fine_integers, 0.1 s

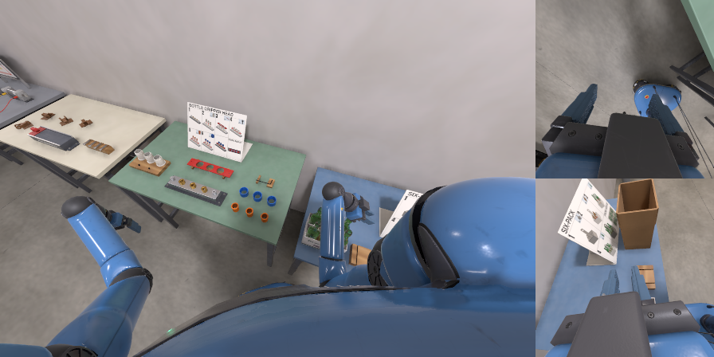R 272 -494 322, -38 -71 -59, -88 47 0, 26. L 521 481 252, 0 0 -100, 0 -100 0, 94. Base. Head -16 54. Camera 102 -19 988, 57 -17 -80, -28 -96 0
27207,-49361,32248,11619,-19428,5902,2551,52083,48147,25241,31406,1,-17,9400,0,0,0,-2847,9349

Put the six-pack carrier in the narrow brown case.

27166,-49456,32213,11624,-19437,5894,2551,52056,48065,25298,31416,1,-2,9400,3029,3268,-391,-2847,9348
